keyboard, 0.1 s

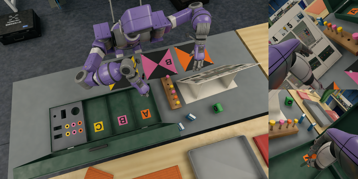R 35 843 328, 0 100 0, 73 0 -69, 9, tips 16 34 124, 24 54 124, 4 62 126, -10 43 56. L 383 871 553, 0 100 0, -9 0 100, 96, tips 15 12 123, 21 -106 124, 4 -106 125, -13 -107 122. Base. Camera 1022, -2 93 38, 100 2 0

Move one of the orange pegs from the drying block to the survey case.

R> a19 s11 e3 x9
